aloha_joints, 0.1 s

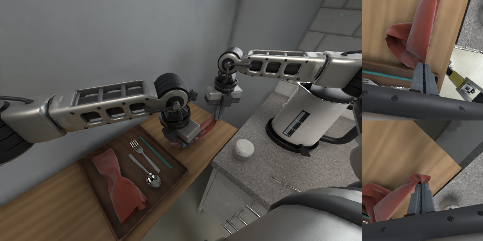R joints 90 64 -96 106 -89 86 -125, 416 -305 84, -4 1 -100, -24 -97 0, 2. L joints 83 -2 -89 94 -102 82 29, 351 -133 86, 7 -17 -98, -92 -39 0, 2. Torso joints 476. Base. Head -22 45. Camera 115 -31 442, 66 -27 -71, -38 -93 0
[1.454, -0.039, -1.556, 1.632, -1.774, 1.438, 0.507, 0.02, 1.579, 1.124, -1.673, 1.842, -1.554, 1.502, -2.182, 0.02, 0.476, 0.000, 0.000, 0.000, -0.384, 0.785]

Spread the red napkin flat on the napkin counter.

[1.492, -0.042, -1.514, 1.607, -1.725, 1.475, 0.488, 0.00, 1.614, 1.102, -1.646, 1.807, -1.522, 1.556, -2.127, 0.00, 0.476, 0.000, 0.000, 0.000, -0.383, 0.785]
